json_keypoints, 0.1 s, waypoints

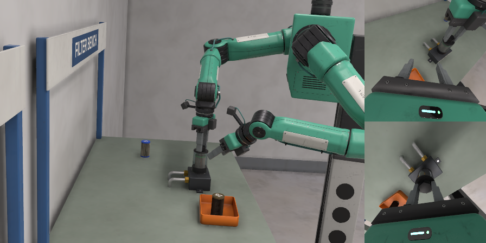R 421 196 972, 0 0 -100, -23 -97 0, 33. L 337 353 1006, 65 -38 -65, -50 -87 1, 62. Camera 152 1788 1468, 21 -95 -24, -97 -23 7
{"right": {"points": [420.9, 195.6, 1091.7, 426.9, 221.2, 971.7, 414.8, 169.9, 971.7]}, "left": {"points": [258.4, 398.7, 1084.8, 316.5, 317.5, 1006.6, 357.1, 388.5, 1005.8]}}

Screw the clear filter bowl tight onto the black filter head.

{"right": {"points": [421.1, 195.3, 1091.7, 428.5, 201.7, 971.7, 413.3, 188.7, 971.8]}, "left": {"points": [258.6, 398.4, 1085.4, 316.4, 317.1, 1007.1, 357.4, 387.8, 1006.6]}}
